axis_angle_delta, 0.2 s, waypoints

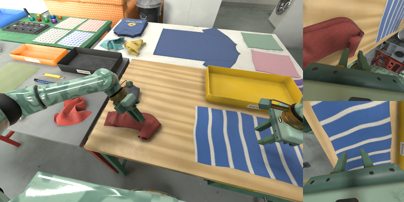R 377 -334 972, 5 7 -100, 99 -12 4, 40. L 394 111 920, -24 -61 -76, -27 -71 65, 26. Base. Head 10 52. Camera 127 13 1405, 61 11 -79, 17 -99 0

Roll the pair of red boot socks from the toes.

right position: 0.0 0.0 -0.1; rotation: 0.05 -0.66 -0.75 0.4
left position: -0.1 -0.4 1.4; rotation: 0.94 -0.34 0.00 8.1
base: 0.0 0.0 0.0
